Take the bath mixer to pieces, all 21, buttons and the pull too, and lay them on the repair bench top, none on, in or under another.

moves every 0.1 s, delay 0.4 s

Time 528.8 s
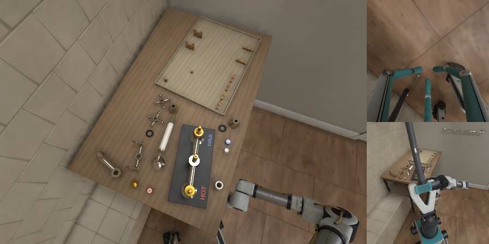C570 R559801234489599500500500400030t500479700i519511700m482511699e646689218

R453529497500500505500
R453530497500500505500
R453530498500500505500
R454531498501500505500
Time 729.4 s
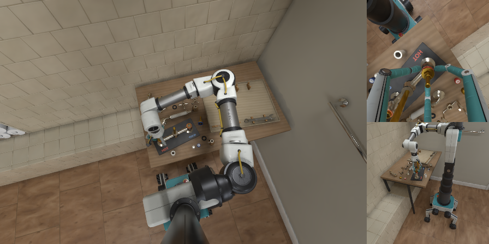C569 R467752319500600500455500589039t500474699i522513699m477513699e546659354

R499499498501574500500
R500499498501574500500
R500500498500573500500
R500499499500573500500e505508499
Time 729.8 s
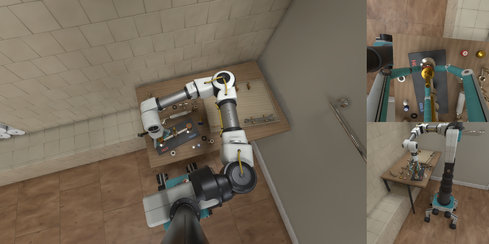C569 R467752319500600500537500593039t500474699i522513699m477513699e546661354

R499499499500573500500
R499499499501573500500
R499499499501573500500
R499499499501573500500
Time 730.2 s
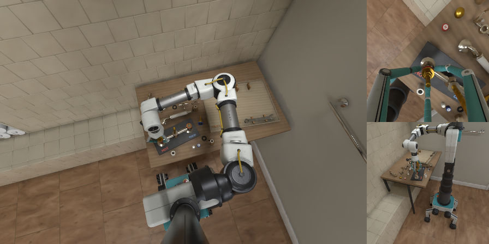C569 R467752319500600499594500534039t500474699i522513699m477513699e547664354

R499500499501573500500
R499499499500574500500e503510498
R500499498500574500500
R500499499500561500500t500504500i497498500m504498500
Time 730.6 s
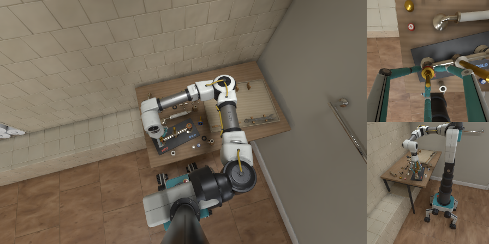C569 R467752319500600500588500453039t500474699i522513699m477513699e548668354

R500499499500538500500
Ri497498500
Rt500499500i500500501m501500500
Rt500504499i494497498m506496498
